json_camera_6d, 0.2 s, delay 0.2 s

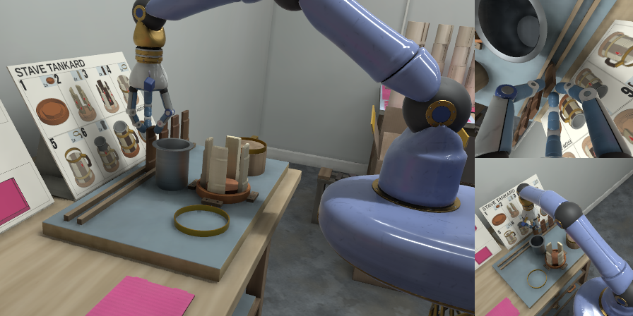R -209 -74 1003, -9 94 34, -95 -18 27, 16, tips 0 -25 146, 10 6 147, -10 5 147. Base. Camera 1220, 9 -94 -33
{"arm": {"position": [-0.209, -0.074, 1.003], "rotation": [-0.310, 0.294, -0.904, -0.947, -0.183, 0.265], "gripper": 0.016, "thumb": [0.000, -0.025, 0.146], "index": [0.010, 0.006, 0.147], "middle": [-0.010, 0.005, 0.147]}, "base": [0.000, 0.000, 0.000]}

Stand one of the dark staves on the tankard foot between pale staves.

{"arm": {"position": [-0.209, -0.068, 1.004], "rotation": [-0.310, 0.294, -0.904, -0.947, -0.184, 0.264], "gripper": 0.015, "thumb": [0.000, -0.023, 0.146], "index": [0.010, 0.005, 0.147], "middle": [-0.010, 0.005, 0.147]}, "base": [0.000, 0.000, 0.000]}
